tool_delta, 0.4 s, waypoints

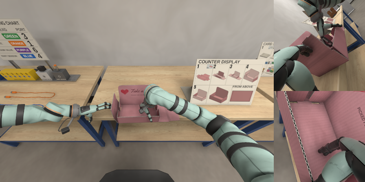R 53 484 288, 19 93 -32, -46 37 81, 81, tips 14 -14 101, 17 83 106, 3 87 103. L -195 450 271, 37 91 18, -82 41 -39, 81, tips 13 31 89, 18 -110 89, 3 -110 90. Base. Head 0 37. Camera 1374, 0 70 72, 100 0 0

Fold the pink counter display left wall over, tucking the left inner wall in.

R499501510504501500500t499501500i501505498m501504501 L495485500495503506500t500500500i500499499 B500500500
